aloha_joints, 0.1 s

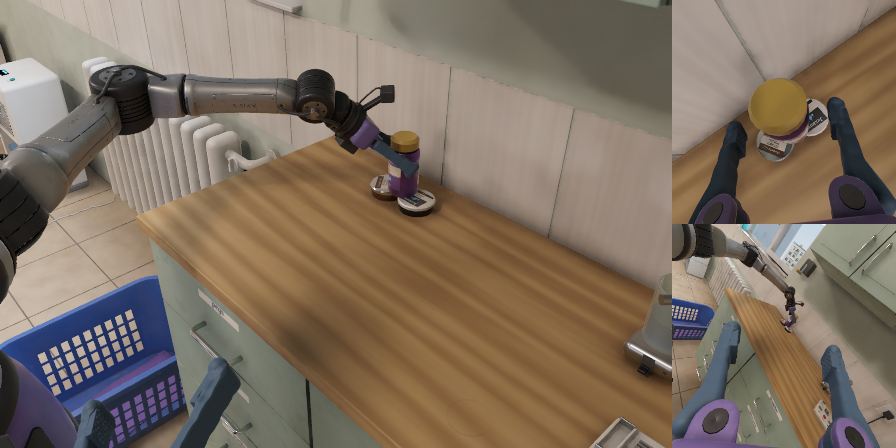R joints 45 32 -15 126 -70 65 -43, 372 -74 1151, 0 100 -7, 91 3 41, 100. L joints 118 83 -120 80 -106 43 26, 568 683 962, 69 27 -67, 36 -93 0, 100. Torso joints 155. Camera 537 -393 1535, -7 82 -56, 100 7 -2
[2.054, 1.450, -2.089, 1.403, -1.849, 0.753, 0.460, 1.00, 0.781, 0.566, -0.259, 2.195, -1.230, 1.128, -0.756, 1.00, 0.155]

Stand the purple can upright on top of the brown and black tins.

[2.121, 1.543, -2.028, 1.529, -1.902, 0.884, 0.463, 1.00, 0.781, 0.567, -0.258, 2.195, -1.230, 1.127, -0.756, 1.00, 0.155]
